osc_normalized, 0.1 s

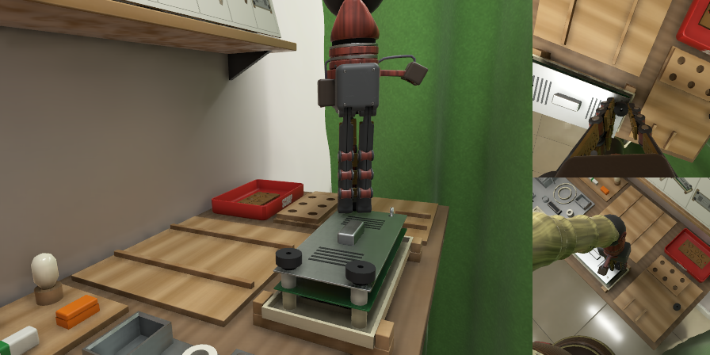R 495 -247 906, -1 0 -100, -24 -97 0, 25. Camera 705 248 1056, -16 -96 -22, -98 18 -3

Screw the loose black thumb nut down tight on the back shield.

[0.000, 0.000, 0.000, -0.001, 0.000, -0.354, 0.66]
